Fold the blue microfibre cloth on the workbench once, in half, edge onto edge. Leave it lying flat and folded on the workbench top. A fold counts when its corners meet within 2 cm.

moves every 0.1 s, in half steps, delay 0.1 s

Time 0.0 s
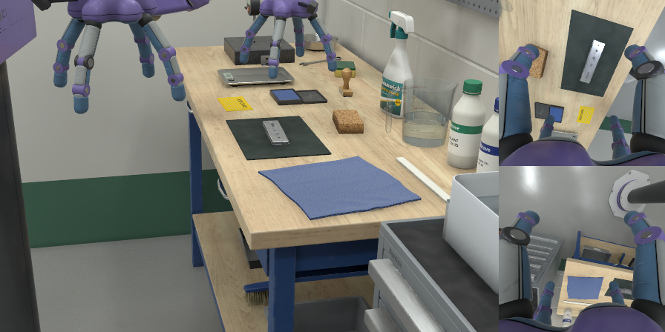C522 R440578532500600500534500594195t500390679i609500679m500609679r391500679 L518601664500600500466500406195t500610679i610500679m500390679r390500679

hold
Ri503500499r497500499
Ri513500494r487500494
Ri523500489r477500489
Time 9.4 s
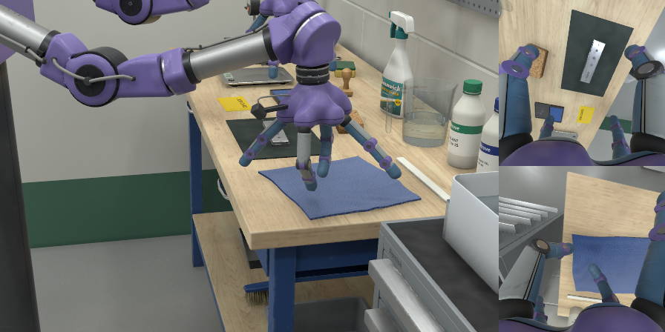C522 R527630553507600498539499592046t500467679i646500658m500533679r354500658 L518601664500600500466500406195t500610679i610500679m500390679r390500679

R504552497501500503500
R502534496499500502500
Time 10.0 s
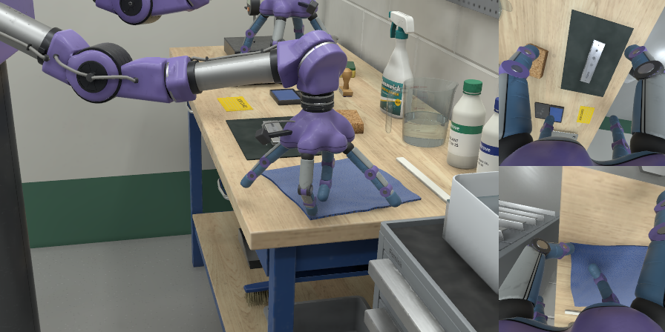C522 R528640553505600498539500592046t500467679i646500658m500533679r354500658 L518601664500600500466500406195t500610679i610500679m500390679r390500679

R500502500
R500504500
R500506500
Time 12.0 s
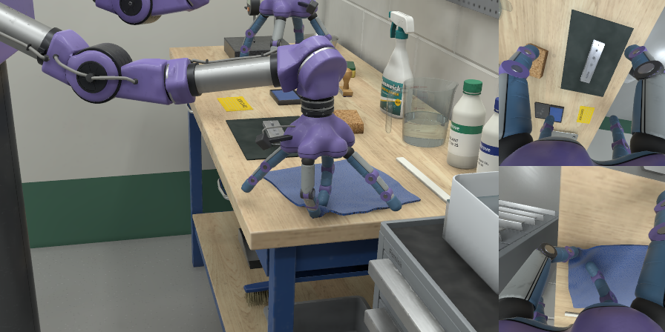C522 R528642552505600498539500592026t500478679i646500658m500524679r354500658 L518601664500600500466500406195t500610679i610500679m500390679r390500679

Rt500505500
Rt500505500m500496500
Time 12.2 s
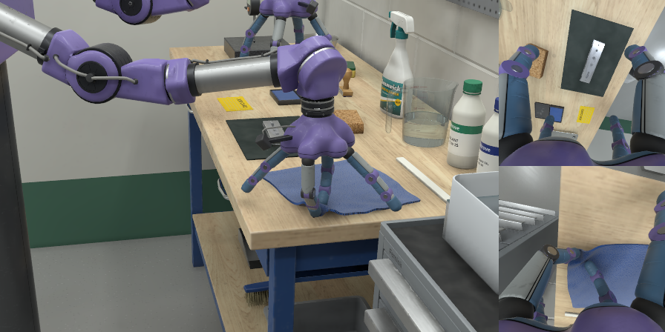C522 R528642552505600498539500592019t500482679i646500658m500521678r354500658 L518601664500600500466500406195t500610679i610500679m500390679r390500679

Rt500505500m500496501
Rt500505500m500496501
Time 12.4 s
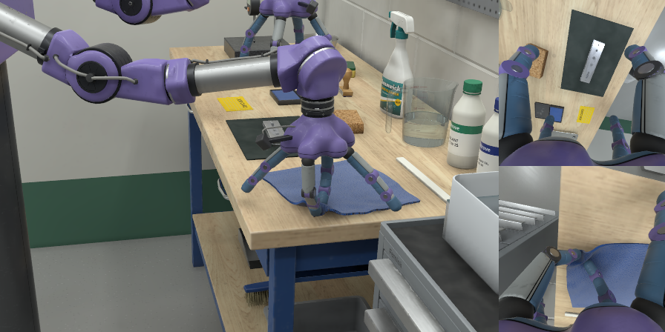C522 R528642552505600498539500592013t500486679i646500658m500519678r354500658 L518601664500600500466500406195t500610679i610500679m500390679r390500679

Rt500505500m500496500
R498510499t500505500m500495500
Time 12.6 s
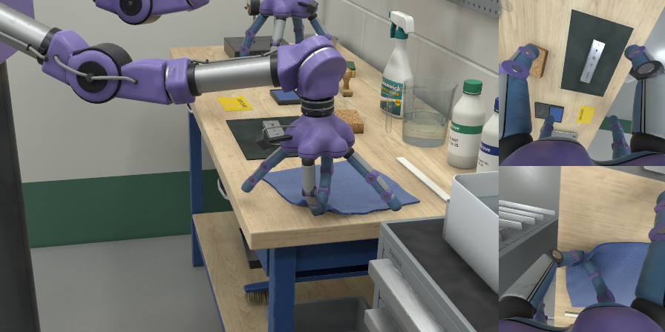C522 R528642553505600498539500592007t500489679i646500658m500516679r354500658 L518601664500600500466500406195t500610679i610500679m500390679r390500679

Rt500505500m500495500
R498510499t500503500m500499500
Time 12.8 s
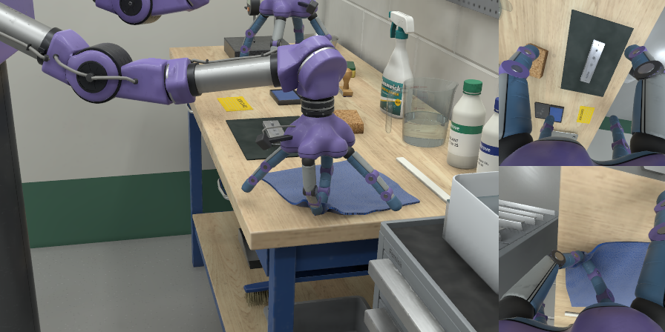C522 R528642553505600498539500592004t500491680i646500658m500515680r354500658 L518601664500600500466500406195t500610679i610500679m500390679r390500679

R498510499t500510494i497500502m500487493r503500502
Rt500518489i493500506m500476485r507500506
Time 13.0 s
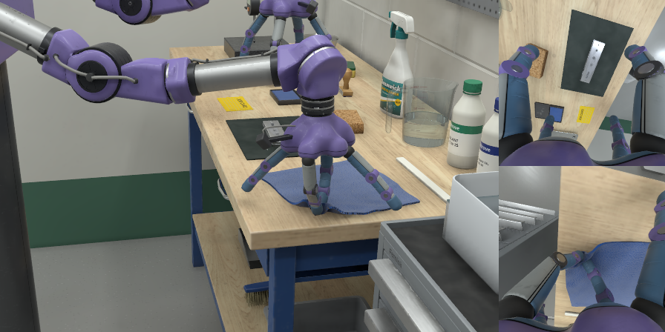C522 R528642553505600498539500592004t500491680i645500658m500515680r355500658 L518601664500600500466500406195t500610679i610500679m500390679r390500679

R497508501t500522485i492500506m500468479r508500506
Ri492500506r508500506
